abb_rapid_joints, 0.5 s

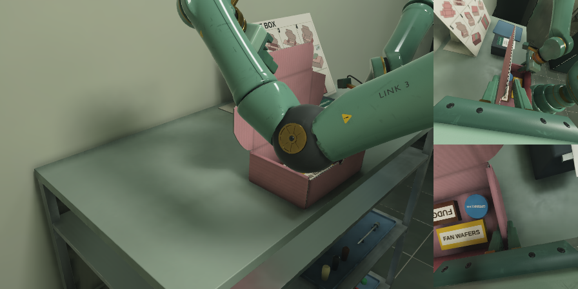R joints 91 16 -123 107 76 -75 128, 421 -57 861, 31 0 -95, -1 -100 0, 9. L joints 52 18 -12 84 128 -135 -3, 530 134 1078, -3 -77 -64, -100 1 4, 30. Torso joints 370. Base. Camera 42 743 1290, 64 -62 -45, -70 -72 1
T_ROB_R: MoveAbsJ [91.4,15.5,-122.6,107.5,75.5,-74.9,128.3], vmax, fine, tool0;
T_ROB_R: g_MoveTo 9.0;
T_ROB_L: MoveAbsJ [51.8,17.6,-11.7,83.7,128.4,-135.0,-2.8], vmax, fine, tool0;
T_ROB_L: g_MoveTo 30.4;
Set_torso [369.6];
Set_base [0.0,0.0,0.0];

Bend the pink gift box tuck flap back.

T_ROB_R: g_MoveTo 0.4;
T_ROB_L: MoveAbsJ [51.7,17.7,-11.7,83.7,128.5,-134.9,-2.8], vmax, fine, tool0;
T_ROB_L: g_MoveTo 0.4;
